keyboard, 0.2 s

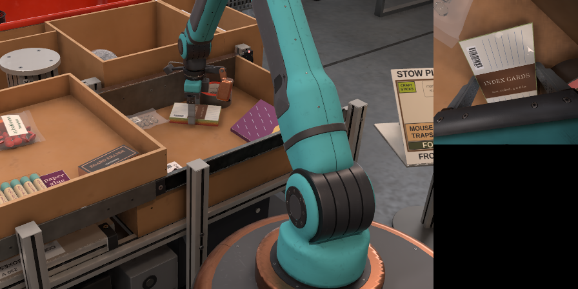R -46 874 1645, 0 100 0, 10 0 99, 101. Base. Camera 891, 2 52 86, 100 -3 0

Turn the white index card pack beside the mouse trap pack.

> r3 x10
